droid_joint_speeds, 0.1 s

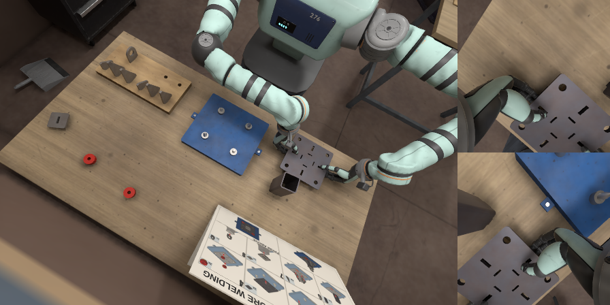R joints 91 12 -71 83 -126 86 -27, 436 196 35, 0 82 -57, -1 -57 -82, 24, tips 13 21 104, 18 58 105, 3 58 105. L joints 74 98 -80 111 132 -70 131, 435 326 36, -1 -82 -57, -1 -57 82, 24, tips 13 -21 105, 18 -58 105, 3 -58 105. Torso joints 191. Base. Camera 773 46 690, -32 -5 -95, -49 86 12

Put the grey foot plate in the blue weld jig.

[0.00, 0.00, 0.00, 0.00, 0.00, 0.00, 0.00, 0.81, -0.001, 0.026, 0.000, 0.000, -0.025, 0.000, 0.000, -0.025, 0.000, 0.00, 0.00, 0.00, 0.00, 0.00, 0.00, 0.00, 0.83, 0.000, -0.036, 0.000, 0.000, 0.020, 0.000, 0.000, 0.025, 0.000, 0.000, 0.000, 0.000, 0.00]
